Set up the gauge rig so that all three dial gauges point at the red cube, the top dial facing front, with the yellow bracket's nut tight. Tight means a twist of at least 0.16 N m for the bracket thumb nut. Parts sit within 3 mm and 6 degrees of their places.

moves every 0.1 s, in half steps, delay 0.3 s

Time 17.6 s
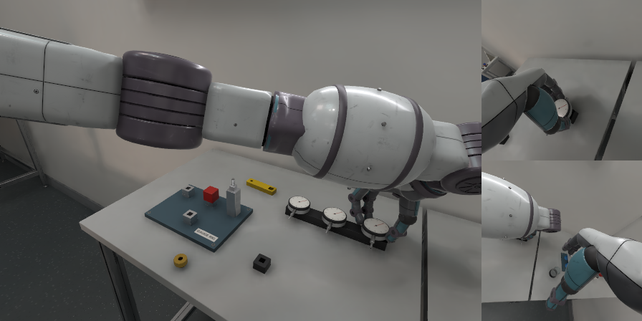C527 R561536290500600500581500559119t521487652i530630654m506630655e535515163 L576596364500600500537500407047t521475653i530408654m505406654e473522339

L451474509497538502500e436488602
L452488507497538502500
L453492504498538501500
L454492506498540501500
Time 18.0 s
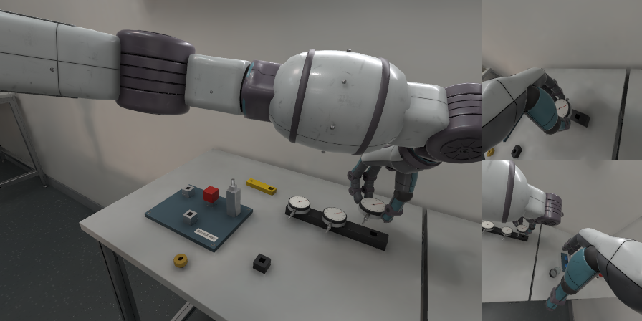C527 R561535290500600500581500559119t521487652i530630654m506630655e535515163 L571582365501600501521501402047t521475653i531409654m506407654e464516360

L452492507498540501500
L450494508498540501500e433488566
L450494508498538501500e432486562
L453494508498538501500e429500557
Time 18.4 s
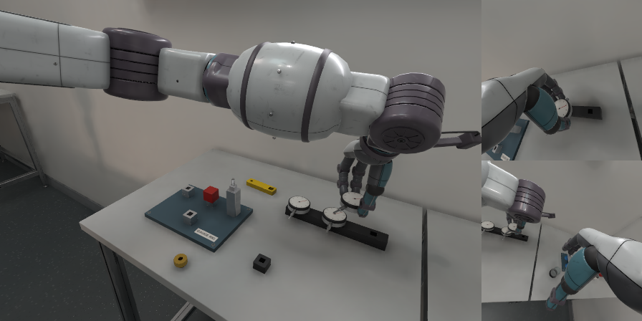C527 R561536290500600500581500559119t521487652i530630654m506630655e535515163 L561580366500600501493501400047t521475653i531409654m506407654e450515377

L455496507497540502500
L453496508498540501500
L453490508497538499500
L452494507497538499500
